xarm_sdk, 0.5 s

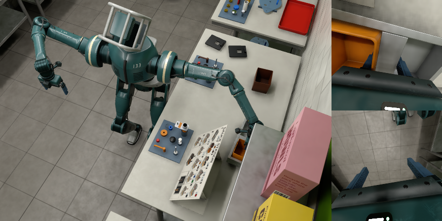R 339 -341 299, 0 0 -100, 0 100 0, 110. L 238 750 48, 0 0 -100, -98 17 0, 50. Base. Camera 1078 537 1679, -49 -16 -86, -29 96 -2
right.set_servo_cartesian([338.6, -341.2, 298.7, 180.0, 0.0, 180.0])
right.set_gripper_position(850)
left.set_servo_cartesian([237.8, 749.7, 48.1, -179.9, 0.3, -100.0])
left.set_gripper_position(389)
base.move(0.0, 0.0, 0.0)

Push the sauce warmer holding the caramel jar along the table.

right.set_servo_cartesian([338.5, -341.1, 299.0, 180.0, 0.0, 180.0])
left.set_servo_cartesian([216.5, 751.3, 48.1, -179.5, 0.0, -100.0])
left.set_gripper_position(83)
base.move(0.5, 0.1, -0.2)
